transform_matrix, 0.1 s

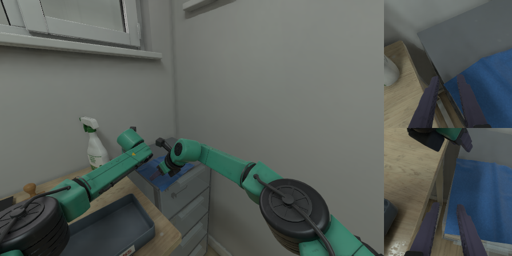R 641 136 942, 41 56 -72, 80 -59 0, 29. L 754 256 948, 65 24 -72, 34 -94 0, 30. Camera 147 -1 1322, 94 -2 -34, -2 -100 0
right matrix: 0.427 0.805 0.412 0.641 0.577 -0.593 0.561 0.136 0.696 -0.002 -0.718 0.942; gripper: 0.029
left matrix: 0.679 0.335 0.654 0.754 0.238 -0.942 0.236 0.256 0.695 -0.005 -0.719 0.948; gripper: 0.030

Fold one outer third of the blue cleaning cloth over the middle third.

right matrix: 0.432 0.801 0.415 0.646 0.575 -0.599 0.558 0.135 0.695 -0.002 -0.719 0.912
left matrix: 0.678 0.340 0.652 0.753 0.243 -0.940 0.239 0.254 0.694 -0.004 -0.720 0.914
